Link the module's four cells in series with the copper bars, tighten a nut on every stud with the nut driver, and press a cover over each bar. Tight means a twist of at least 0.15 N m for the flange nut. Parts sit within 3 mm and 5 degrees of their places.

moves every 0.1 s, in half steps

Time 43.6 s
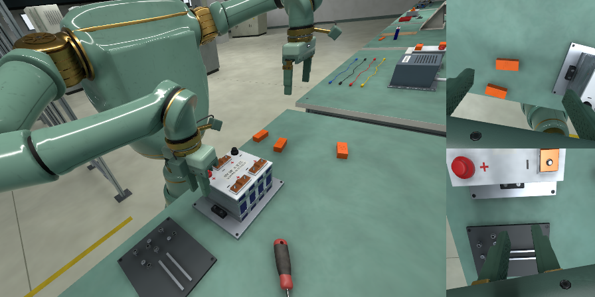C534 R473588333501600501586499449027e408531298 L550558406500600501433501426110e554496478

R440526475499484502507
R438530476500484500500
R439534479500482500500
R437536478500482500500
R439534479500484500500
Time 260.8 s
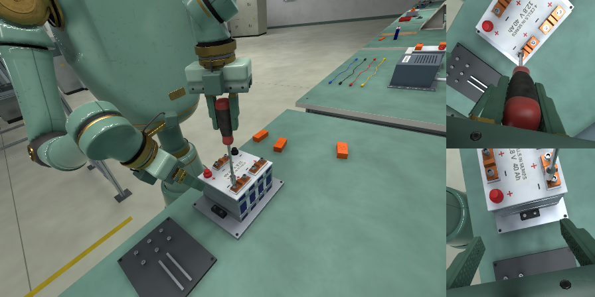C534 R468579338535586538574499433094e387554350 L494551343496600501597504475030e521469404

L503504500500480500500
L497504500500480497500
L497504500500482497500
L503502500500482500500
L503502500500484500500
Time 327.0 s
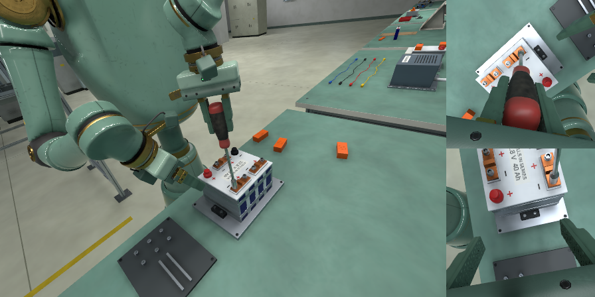C534 R468579338535586538574499433094e387554350 L492553345506600495401507510030e519465403

hold
hold
L499498502500494500500
L500498503499486502500
L500496503
L499494502500492500500
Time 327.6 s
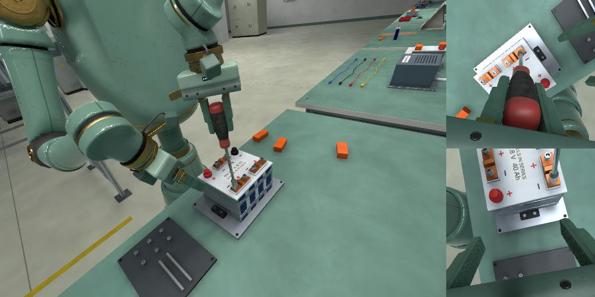C534 R468579337535586538574499433094e387554350 L492553345506600494400506504030e519464404

L498494503499472502500
L498496503498444503500
L496498502497416505500
L496498502495396507500
L494498501495386507500
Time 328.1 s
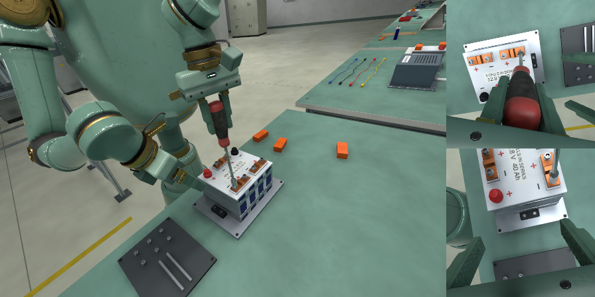C534 R468579337535586538574499433094e387554350 L491553345507600495413503450030e519464404

L498500503494386508500
L497500500494386508500
L497500500494386508500
L497500498495386507500
L497498498495388507500
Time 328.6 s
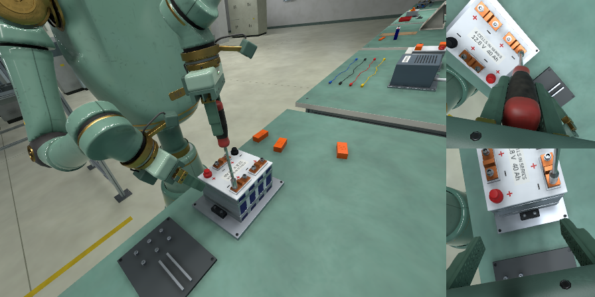C534 R468579338535586538574499433094e387554350 L490553345506600495498495400030e519465403

L498498499495404507500
L500500503495426507500
L500500503497458505500
L500500500500484503500
hold
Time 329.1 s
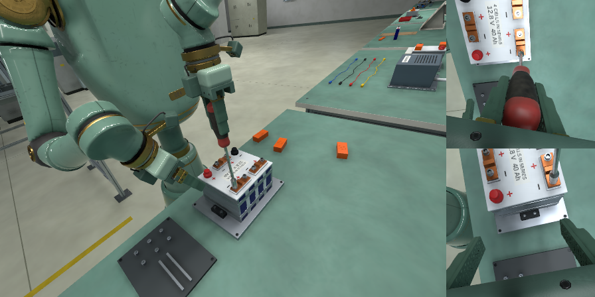C534 R468579338535586538574499433094e387554350 L490553344506600495551493414030e519466403

hold
hold
L498500503
L497502505
hold
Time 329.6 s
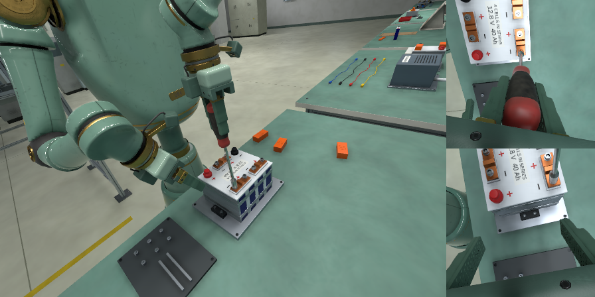C534 R468579338535586538574499433094e387554350 L490553344506600495551493414030e519466403

hold
L499500502
L500502500
L500502500
L500502500502502501500
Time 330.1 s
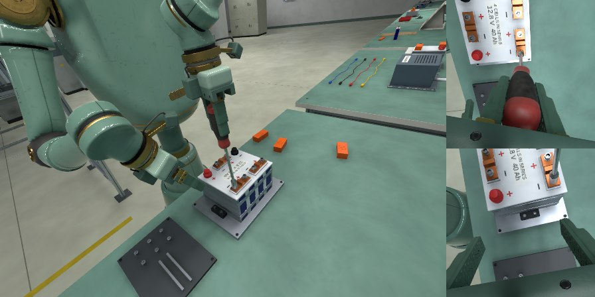C534 R468579338535586538574499433094e387554350 L490553344506600495551493414030e519467403

L503500500502510501500
L500502500501520498500
L502502501501532498500
L499502502502540497500
L500502503501538498500
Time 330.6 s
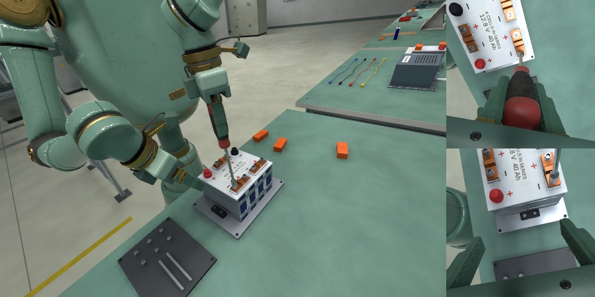C534 R468579338535586538574499433094e387554350 L490553344506600495528494404030e519467403

L502502501501532498500
L503502500503534500500
L501502498504538498500
L499502502502542497500
L499502502502542497500
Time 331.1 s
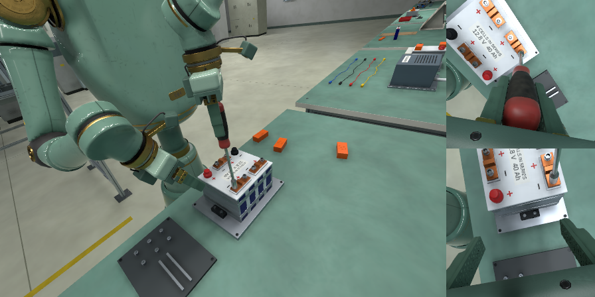C534 R468579338535586538574499433094e387554350 L491553344505600495495496400030e519466403

L499502502502542497500
L499502502502542497500
L502502504501542498500
L503502502503542500500
L500502503503536500500
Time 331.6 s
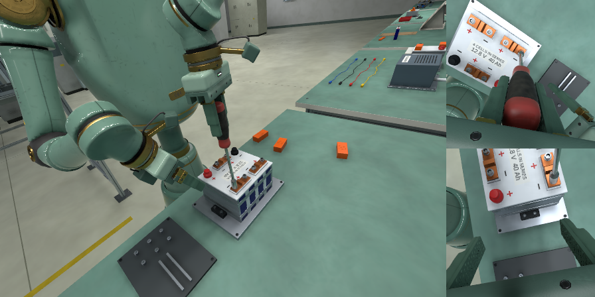C534 R468579338535586538574499433094e387554350 L491553345505600495460498408030e519466404

L495502504502528497500
L498502503501516498500
hold
hold
hold
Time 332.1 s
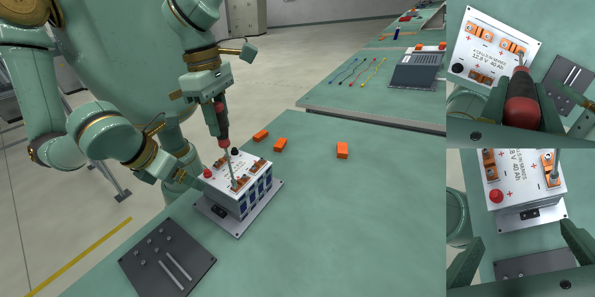C534 R468579338535586538574499433094e387554350 L491553345506600495451498413030e519466404

L499502502503514500500
L499502502504538498500
L500502503504556498500
L502502504504564498500
L498502503505564496500
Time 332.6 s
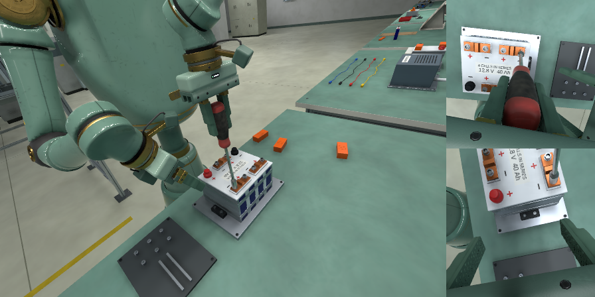C534 R468579338535586538574499433094e387554350 L491553345506600494421501439030e519465404

L499502502505564496500
L499502502505566496500
L500502500507566497500
L499502502505566496500
L500502503504564498500
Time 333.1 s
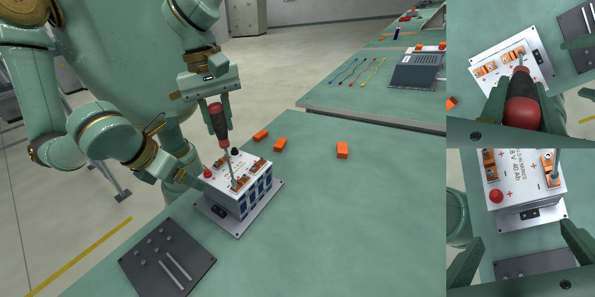C534 R468579338535586538574499433094e387554350 L491553345507600495401506491030e519465403

L499502502504552498500
L499502502503528500500
hold
hold
hold
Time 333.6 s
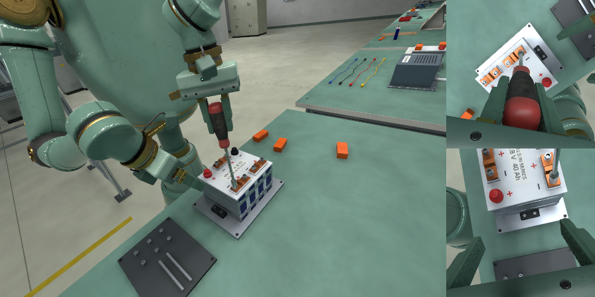C534 R468579338535586538574499433094e387554350 L491553345507600494401507509030e519465403

hold
hold
hold
L499496502500492500500
L502494501500486503500
L500490503500488503500
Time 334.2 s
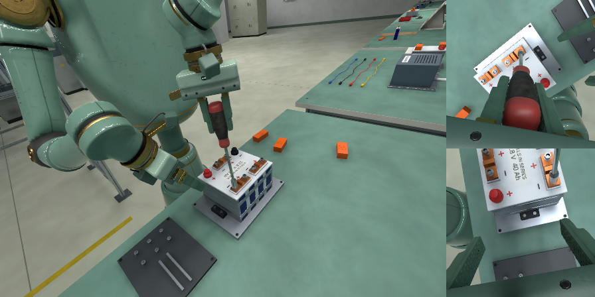C534 R468579338535586538574499433094e387554350 L492553345506600495400506503030e519464404

L496490502500490500500
L498494503499474502500
L497496500498448503500
L497498500495422504500
L497498500495404504500
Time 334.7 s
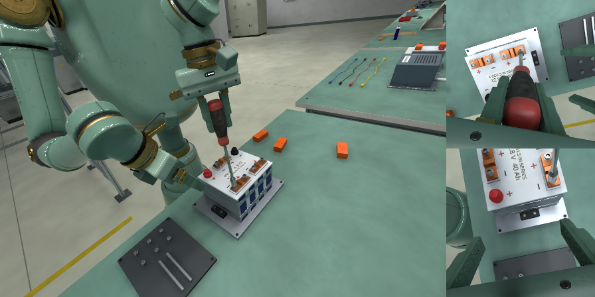C534 R468579338535586538574499433094e387554350 L491552345506600495408504460030e519464404

L497498500494396505500
L499498502493396507500
L499498502493394507500
L497500498494394505500
L497500498494394505500
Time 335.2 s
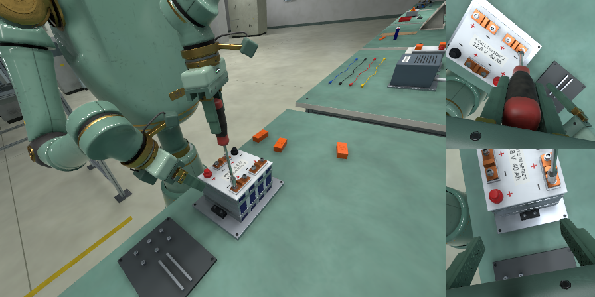C534 R468579338535586538574499433094e387554350 L490552345506600495480497402030e519465404

L497498498494394505500
L498498499494394505500
L500498500494394505500
L501498498494394505500
L501498498494394505500
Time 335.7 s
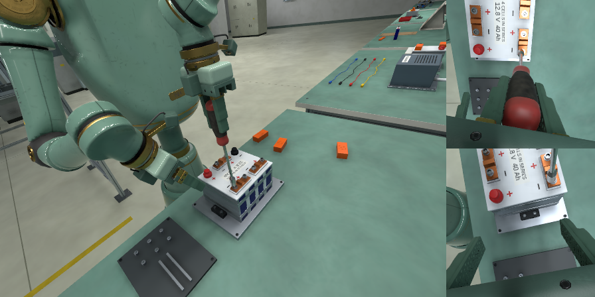C534 R468579338535586538574499433094e387554350 L490552344505600495569493428030e520466404

L501498498494394505500
L502498501494396505500
L503498502494410505500
L502498501495430504500
L497498500497460500500
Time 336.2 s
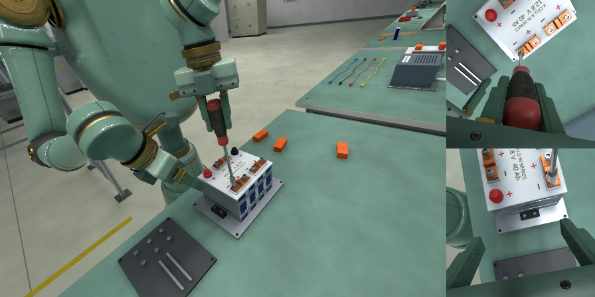C534 R468579338535586538574499433094e387554350 L490552344505600494600495497030e521467404

hold
hold
hold
L502500501
hold
L503502500
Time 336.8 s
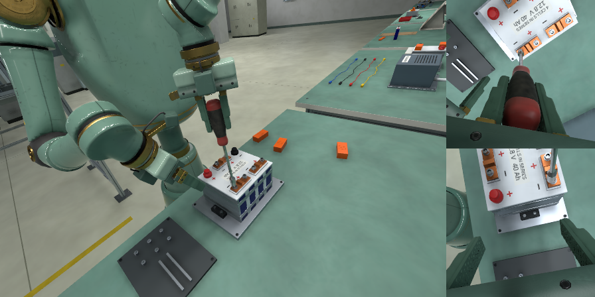C534 R468579338535586538574499433094e387554350 L490552344506600494600494499030e520467404

L501502498
L500502500
L500502500
L503502500
hold
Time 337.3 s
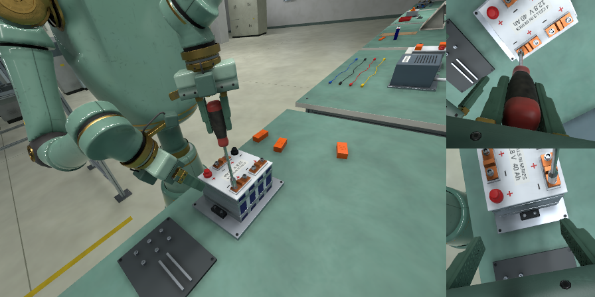C534 R468579338535586538574499433094e387554350 L490552344505600494600495499030e520468404

L504502498
L506502499500510500500
L505502496501520498500
L502502497502534497500
L499502502501542496500
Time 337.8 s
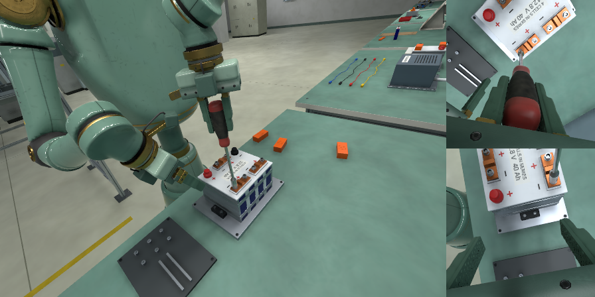C534 R468579338535586538574499433094e387554350 L491552343505600495599495486030e520468404

L499502502501544496500
L500500500502544497500
L502500501502552497500
L500502500503560495500
L499502502503566495500
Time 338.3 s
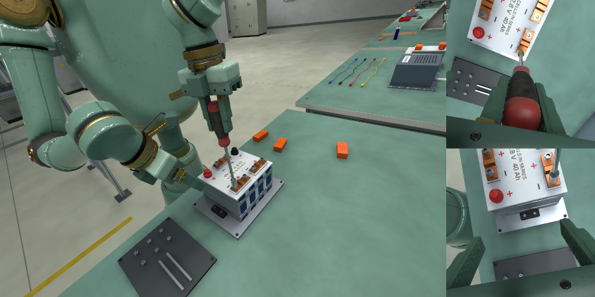C534 R468579338535586538574499433094e387554350 L491552344504600495583493444030e520467404

L499502502503566495500
L498500503503566495500
L498502503503566495500
L497502505503566495500
L499500502505566496500
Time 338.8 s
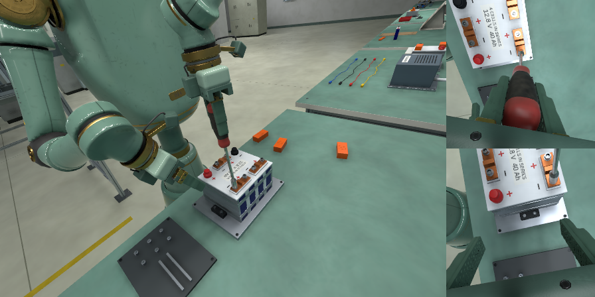C534 R468579338535586538574499433094e387554350 L490553344506600495536493407030e520466404

L500500503505568496500
L500500503505566496500
L499502504502550497500
L498502503502534497500
L500498500500492500500
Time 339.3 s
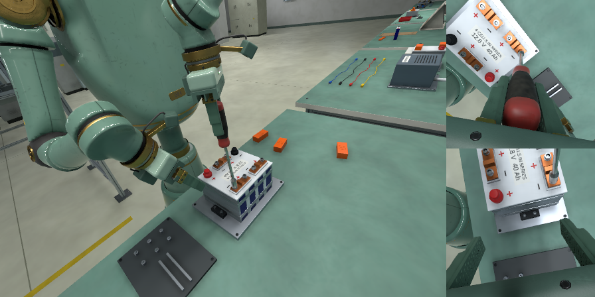C534 R468579338535586538574499433094e387554350 L490553345506600494489495401030e520466404

hold
hold
hold
hold
hold
L500502500500506500500
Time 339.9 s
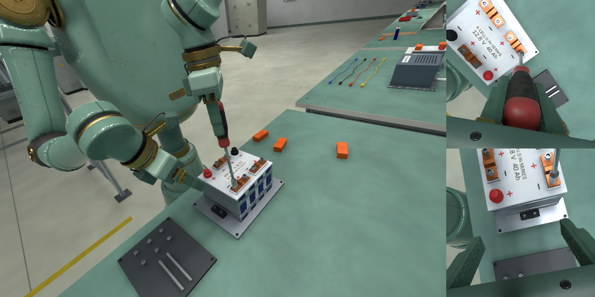C534 R468579338535586538574499433094e387554350 L490553345505600495497495400030e520466404

L500504500500510500500
L502504501500512500500
L498502499501510498500
L498504499
L500504500500504500500
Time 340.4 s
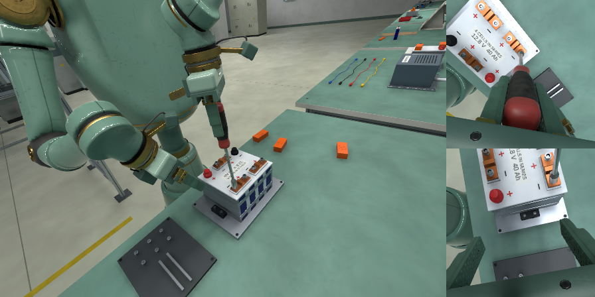C534 R468579338535586538574499433094e387554350 L491553344505600495490496401030e519466403

hold
hold
hold
hold
L498504503498502499500
L502504501500508500500
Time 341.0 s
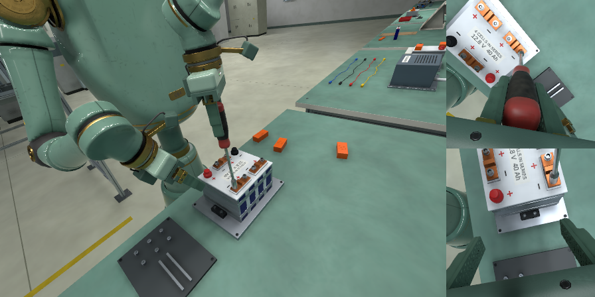C534 R468579338535586538574499433094e387554350 L491553345505600495489495401030e520466404

L498504499501514498500
L500504500501518498500
L500502500501518498500
L502502501500514500500
L499504504498510499500
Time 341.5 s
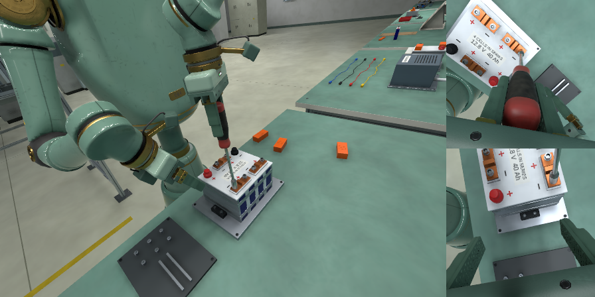C534 R468579338535586538574499433094e387554350 L491553345505600495478496403030e520466404

L496504502500508497500
L498504499501506498500
L498502499501508498500
hold
L499504502
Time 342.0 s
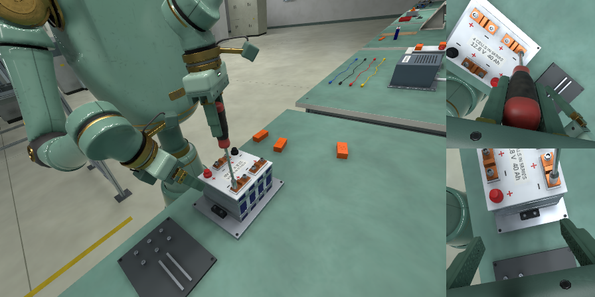C534 R468579338535586538574499433094e387554350 L491553345506600495473497404030e519466403

hold
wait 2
L500502500
hold
hold
L500502500500502500500
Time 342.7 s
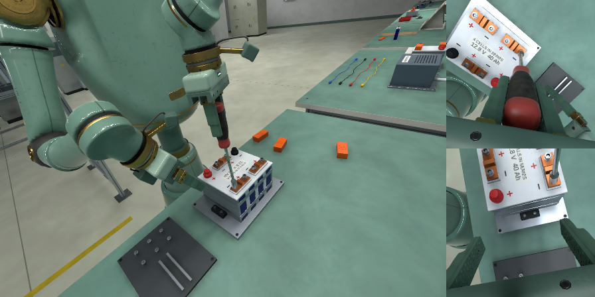C534 R468579338535586538574499433094e387554350 L491553345506600495472497404030e519466403

L500504500500508500500
L502504501500514500500
L500498500500500500500
hold
hold
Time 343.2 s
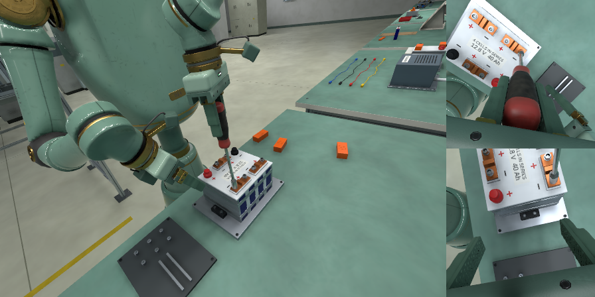C534 R468579338535586538574499433094e387554350 L491553344505600495471497404030e519466403

hold
hold
hold
L500500500500506500500
L498504499501512498500
L500506500501518498500
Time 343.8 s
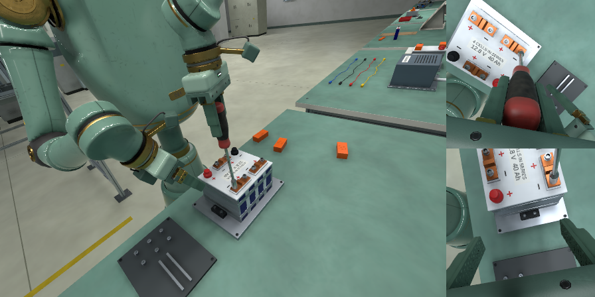C534 R468579338535586538574499433094e387554350 L491553344506600496467498406030e519466403

L500508500501522498500
L500498500500496500500
hold
hold
hold
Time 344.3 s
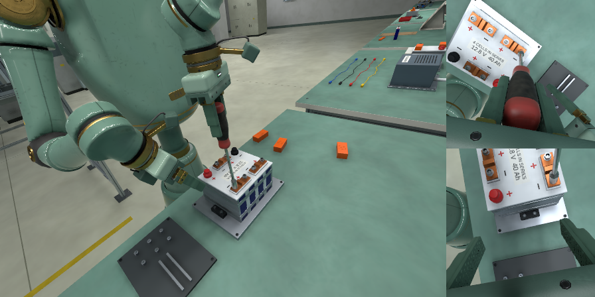C534 R468579338535586538574499433094e387554350 L491553344506600496467498406030e519466403

hold
L498490499500494500500
L502484501499488502500
L500480503
L496480502498492499500
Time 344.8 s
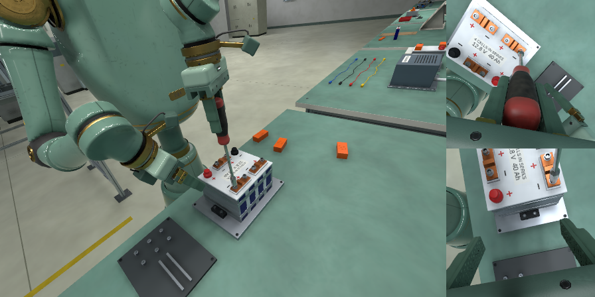C534 R468579338535586538574499433094e387554350 L491550344505600496472497404030e519465404

L496486502498476499500
L499494502496452502500
L502500501495428504500
L505500503494412505500
L504500505494404505500
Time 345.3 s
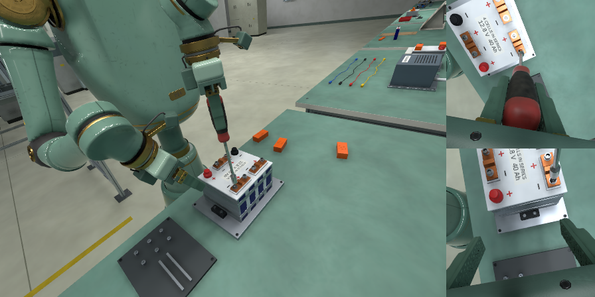C534 R468579338535586538574499433094e387554350 L491549345506600495528494404030e520464404

L505498506494402505500
L507498507494402505500
L510498510494402505500
L512498511494402505500
L514498512495402507500
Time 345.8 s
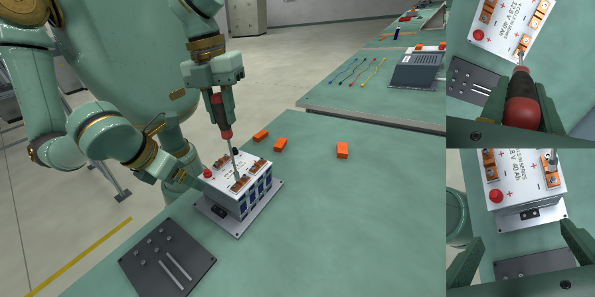C534 R468579338535586538574499433094e387554350 L493549347505600494592493462030e523464406

L514498512495402507500
L511498512495402504500
L511498512495402504500
L511500515494402505500
L512500514494402505500
